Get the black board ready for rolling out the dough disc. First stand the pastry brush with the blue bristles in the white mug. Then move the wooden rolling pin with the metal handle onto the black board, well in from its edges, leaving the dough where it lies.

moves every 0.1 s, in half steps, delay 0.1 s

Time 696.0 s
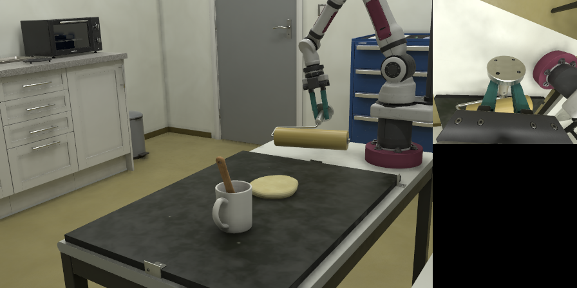C516 R585593649514597479587478456023

R418484412492496503500
R418488412492496503500
R420490413492496503500
R422490414
R420488413494496504500
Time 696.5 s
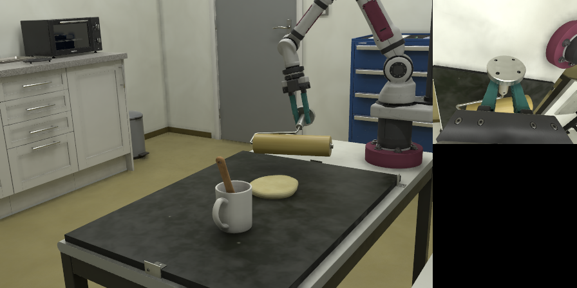C516 R563591625515597480589477460023

R421486411492496503500
R421486411492496503500
R418488412492496503500
R418488412494496504500
R420488413492496503500
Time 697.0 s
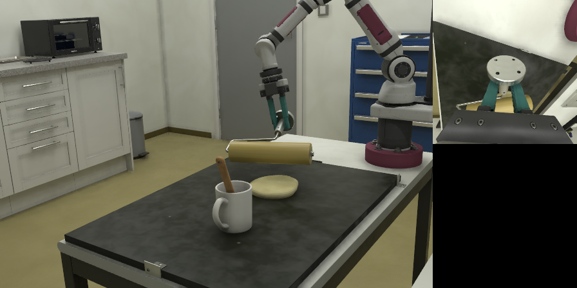C516 R543589603516597480590477463023

R418490414492496503500
R417492416492496503500
R418496414493496506500
R418498414493496506500
R418504414494496504500
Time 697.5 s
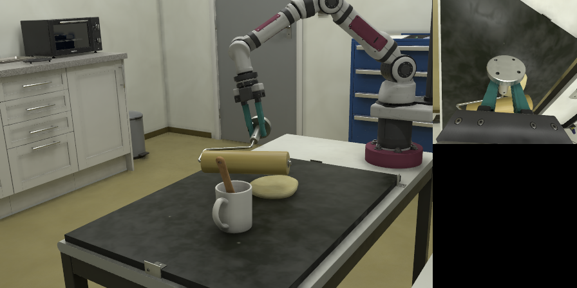C516 R525588583517597481591477467023

R422512418
R439532436492498503500
R457550455
R477556476
R489552489
